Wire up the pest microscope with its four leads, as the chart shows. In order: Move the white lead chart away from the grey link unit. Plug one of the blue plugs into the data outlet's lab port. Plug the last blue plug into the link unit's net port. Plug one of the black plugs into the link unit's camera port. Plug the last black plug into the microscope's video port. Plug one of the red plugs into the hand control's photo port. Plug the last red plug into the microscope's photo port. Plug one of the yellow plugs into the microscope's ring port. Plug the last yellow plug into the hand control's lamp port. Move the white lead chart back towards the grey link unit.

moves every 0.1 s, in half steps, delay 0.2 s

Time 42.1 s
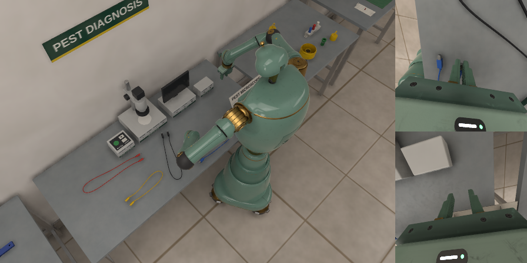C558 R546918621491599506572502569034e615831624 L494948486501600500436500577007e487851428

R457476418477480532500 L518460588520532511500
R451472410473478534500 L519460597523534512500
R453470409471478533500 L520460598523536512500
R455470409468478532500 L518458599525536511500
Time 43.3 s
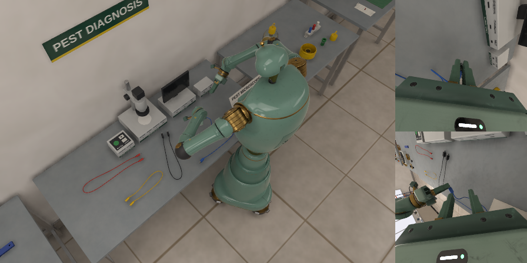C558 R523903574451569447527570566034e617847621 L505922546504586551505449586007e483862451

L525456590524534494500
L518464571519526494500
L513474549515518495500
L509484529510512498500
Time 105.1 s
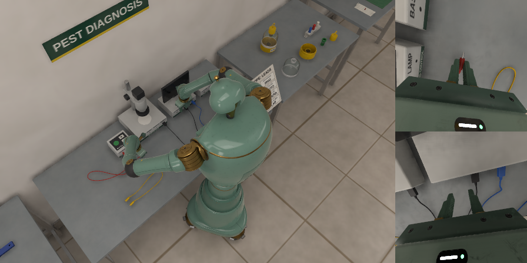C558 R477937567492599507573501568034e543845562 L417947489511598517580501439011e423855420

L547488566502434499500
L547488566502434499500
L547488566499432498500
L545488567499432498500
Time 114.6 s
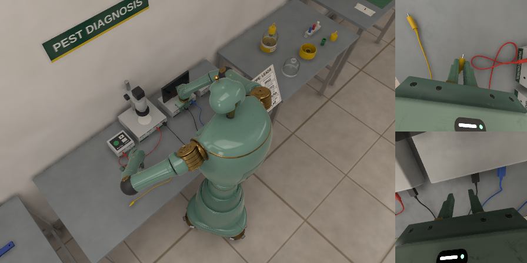C558 R477937567492599507573501568034e543845562 L410941453481598494476501597012e423847396

L539492601502546499500
L539494601500546500500
L538496604500548500500
L539498603500548500500
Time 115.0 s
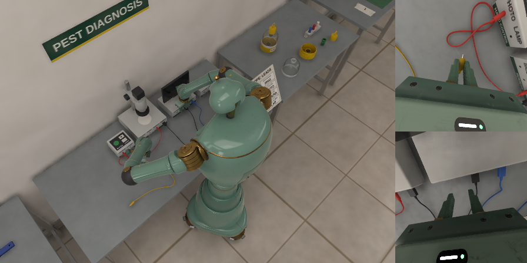C558 R477937567492599507573501568034e543845562 L418940475480598501511501599012e422852411

L539498601502546499500
L539500601502546499500
L539502601501546502500
L537504602501546502500e527508584
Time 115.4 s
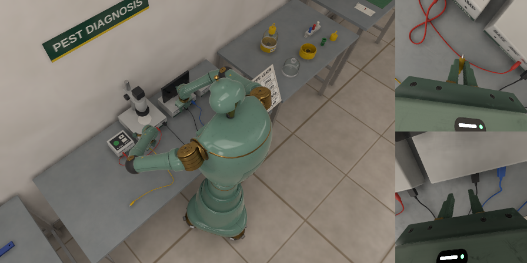C558 R477937567492599507573501568034e543845562 L425940495482598507541501591012e424855423

L534516596502544499500
L530528581502536499500
L518538549503522501500
L504542518
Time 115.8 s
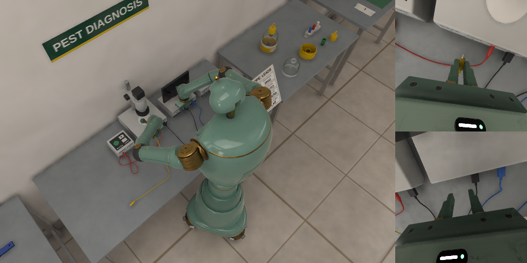C558 R477937567492599507573501568034e543845562 L433944518486598513571501570012e432859445

L496534502
L497518497
L499506498
hold
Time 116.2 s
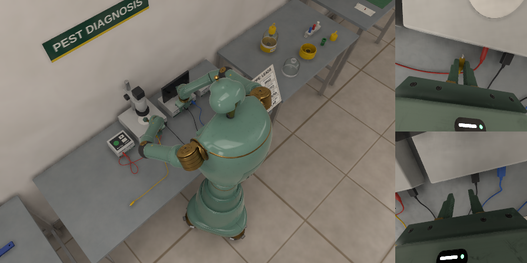C558 R477937567492599507573501568034e543845562 L433950521486598514574501568012e437863448

hold
hold
L489502500
L477502502
L476500504
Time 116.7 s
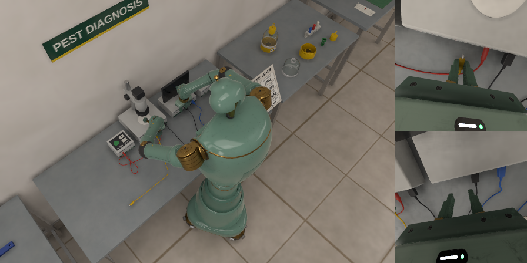C558 R477937567492599507573501568034e543845562 L433951521486598514573501568012e437863448

L479500507
L484500509
L490498511
L490498513
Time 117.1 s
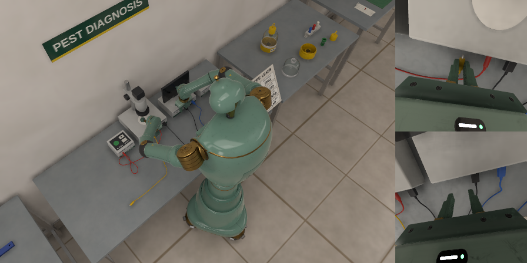C558 R477937567492599507573501568034e543845562 L428951522486598514573501568012e438863450

L489500514
L486498513
L486498513
L487500510501500502500
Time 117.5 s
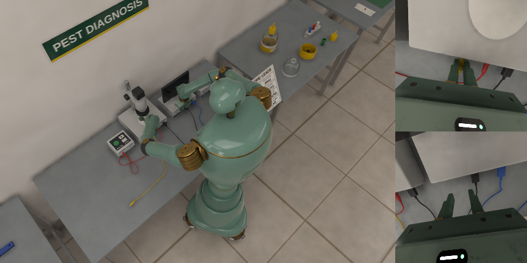C558 R477937567492599507573501568034e543845562 L426951524486598514573501568012e439863452

hold
hold
L491500509
L489500509
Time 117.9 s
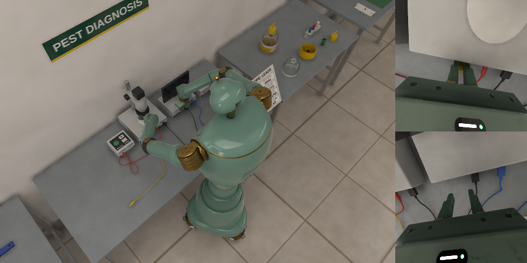C558 R477937566492599507573501568034e543845562 L425951525487598513574501568012e440863454

hold
hold
L492500506
L495500502
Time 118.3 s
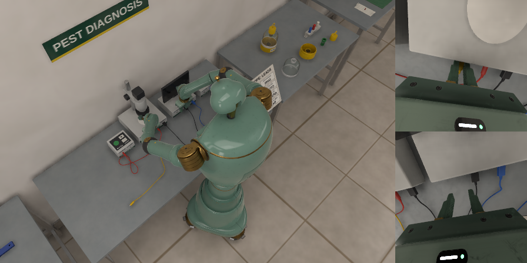C558 R477937566492599507573501568034e543845562 L425951525487598513574501568012e441863455

L498500501
L499498498
hold
hold
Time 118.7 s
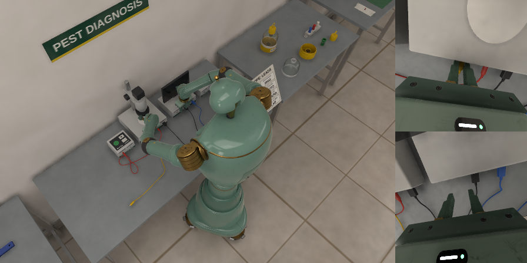C558 R477937567492599507573501568034e543845562 L425951525486598513574501568012e440863453

hold
L501498497500500500516
hold
L502500499
hold
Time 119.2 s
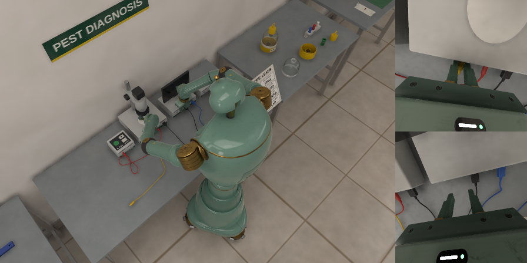C558 R477937567492599507573501568034e543845562 L425951525486598513574501568028e440863453

L504486498
L507460492e472478482
L505446472500492500500e456470461
L499446439500478500500e446470439
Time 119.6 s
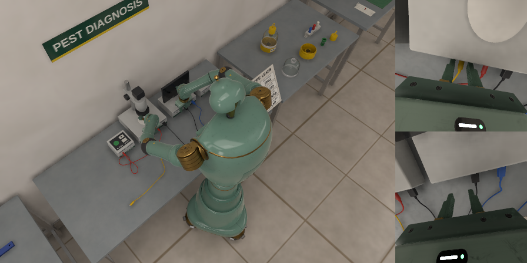C558 R477937567492599507573501568034e543845562 L425950525486598513574501568028e439863453

L491462412500464500500
L482488396500456500500
L480506391499452498504
L478508387499450498500
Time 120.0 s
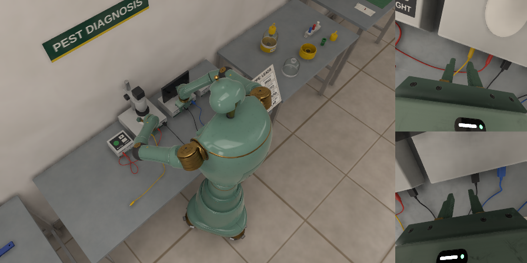C558 R477937567492599507573501568034e543845562 L425940510483598512559501580028e427856435

L478506387498450501497
L477508385498450501500
L478508387499450498500
L478508387499448498500
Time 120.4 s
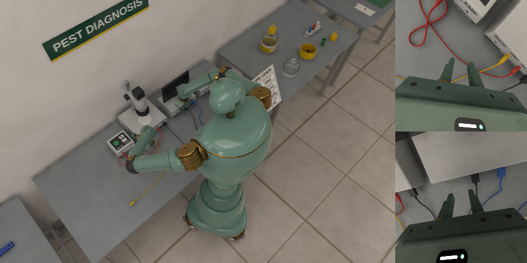C558 R477937567492599507573501568034e543845562 L420941487480598505526501596029e423855417

L479508389498450501500e497476429
L478508387498450501500
L479506389500450500500
L481508388500452500500
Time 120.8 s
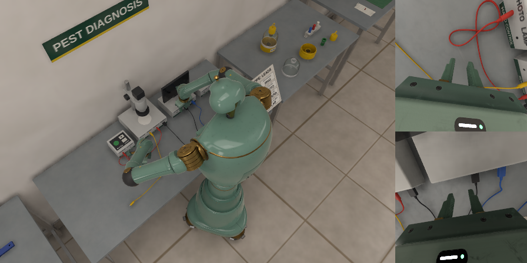C558 R477937567492599507573501568034e543845562 L416943465480598498493501600029e423852404

L481508388499452498500
L481506390499450498500
L481506390500450500504
L482508392500452500500
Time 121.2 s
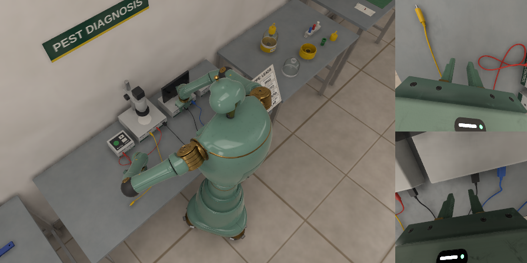C558 R477937567492599507573501568034e543845562 L412945438483598490453501588029e426844386

L483508403498456501497
L485506423498466501500
L492502449500478500500
L495500469500488500500
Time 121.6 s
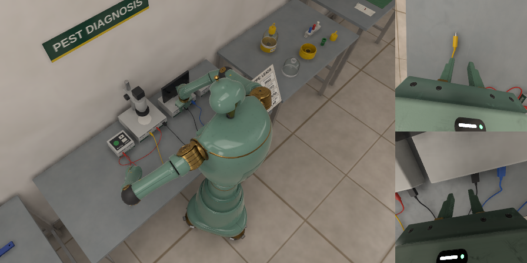C558 R477937566492599507573501568034e543845562 L408947416487598484426501567030e428839377

L499500487500494500500
hold
L500498500
hold
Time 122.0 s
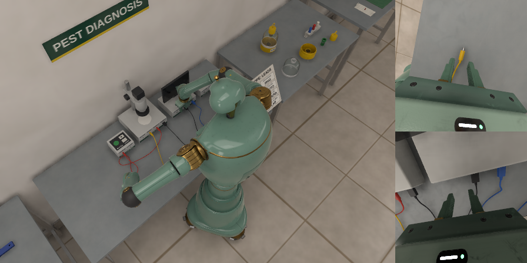C558 R477937567492599507573501568034e543845562 L407947411489598484420501561030e429838375

hold
L497520497500504500500
L492540493500508500500
L491548491
L493546490500504500500
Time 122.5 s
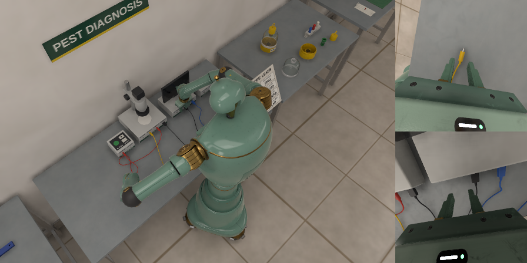C558 R477937567492599507573501568034e543845562 L406951410488598484422501563030e429840377

L497532493
L498516496500502500470
L499506498
hold
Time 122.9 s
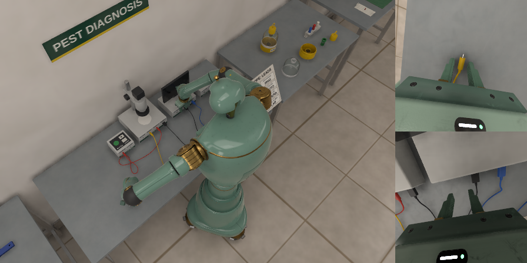C558 R477937567492599507573501568034e543845562 L405958408488598484423501564030e429844379

hold
L502498499
L501478502
L501456506500502500500
L500444529500516500500
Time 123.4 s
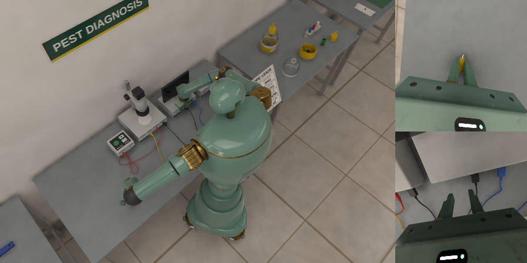C558 R477937567492599507573501568034e543845562 L405958408488598484424501564012e429844379

L499444557500534500500
L500454583500548500500
L501468596500556500500e484508533
L501476605500560500500
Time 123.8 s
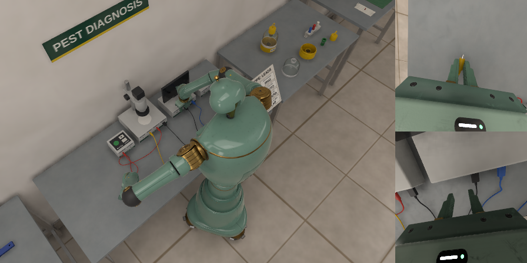C558 R477937566492599507573501568034e543845562 L405948415486598486432501574012e429840377

L498478604500560500500
L501482605500562500500
L501484605500562500500
L501488605500560500500
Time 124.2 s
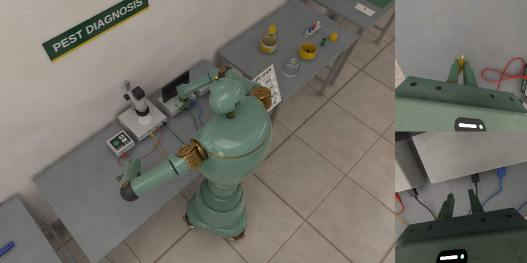C558 R477937567492599507573501568034e543845562 L404942436482598493470501595012e425842385

L502492607500560500500
L504496606500560500500
L504498606503560501500e492514569
L504502606503560501500
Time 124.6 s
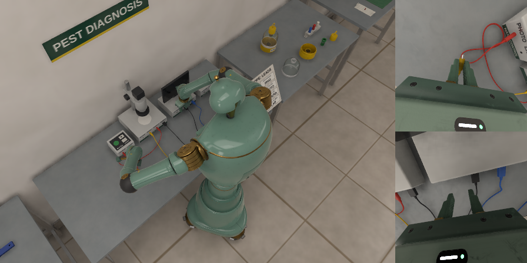C558 R477937567492599507573501568034e543845562 L404939462481598502521502598012e422848401

L503508604500560500500
L500520594500554500500
L500532579503544501500
L500542548503526501500
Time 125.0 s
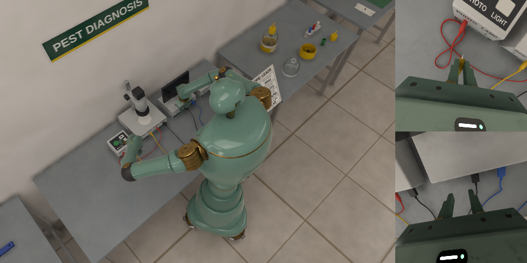C558 R477937567492599507573501568034e543845562 L405941482484598510557501582012e422851413

L497542517
L496530502
L499516498500500500500
L499506498
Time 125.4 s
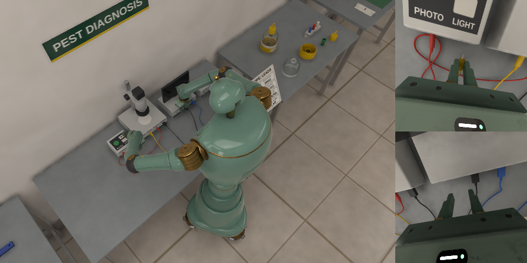C558 R477937567492599507573501568034e543845562 L404950493486598514573501568012e425858425

hold
hold
hold
L487500501
L477500504
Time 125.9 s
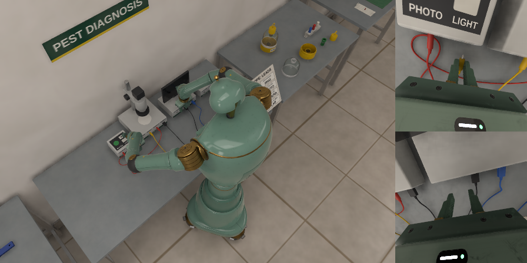C558 R477937567492599507573501568034e543845562 L404951493486598514573501568012e426858426

L476500506
L480500509
L483498512
L488498512
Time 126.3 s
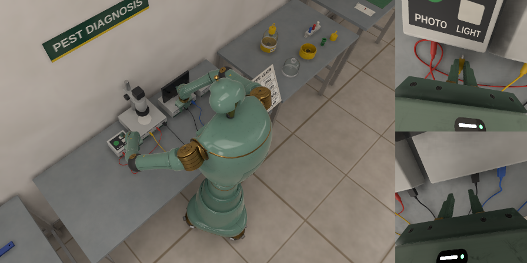C558 R477937567492599507573501568034e543845562 L399951494486598514573501568012e427859429

L488498512
L486498513
L486500513
L486500513
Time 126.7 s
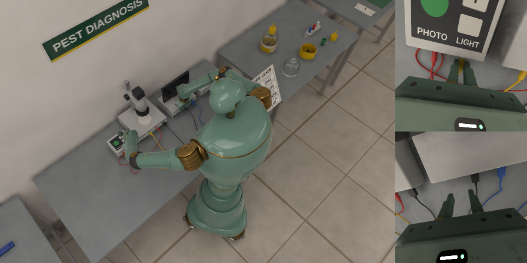C558 R477937567492599507573501568034e543845562 L397951497487598513573501568012e428859432

L488500512
hold
hold
L495500502
